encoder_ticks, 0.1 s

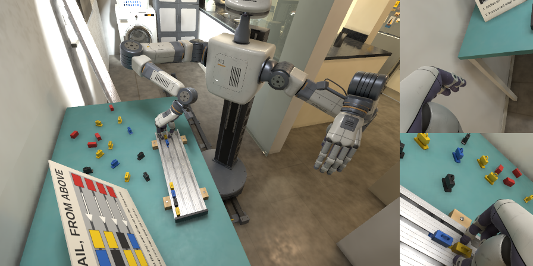R joints 96 28 -109 122 -120 101 -45, 469 -117 40, 0 0 -100, 76 -65 0, 8, tips 14 30 124, 16 61 126, 7 45 63, -10 43 56, -22 42 51. L joints -8 75 47 119 81 -96 18, 407 463 240, 0 0 -100, -100 0 0, 96, tips 15 12 123, 21 -106 124, 4 -106 125, -13 -107 122, -28 -104 102. Torso joints 651. Base. Camera 973 347 663, -66 -37 -66, -54 84 7
3136,2365,813,3431,682,3192,1541,8,14,30,124,16,61,126,7,45,63,-10,43,56,-22,42,51,1957,2899,2580,3405,2969,958,2251,96,15,12,123,21,-106,124,4,-106,125,-13,-107,122,-28,-104,102,651,0,0,2048

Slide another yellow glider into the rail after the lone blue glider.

3136,2366,813,3432,681,3192,1542,15,14,26,124,15,68,125,6,44,69,-10,41,61,-22,40,55,1957,2899,2580,3405,2969,957,2251,96,15,12,123,21,-106,124,4,-106,125,-13,-107,122,-28,-104,102,652,0,0,2048
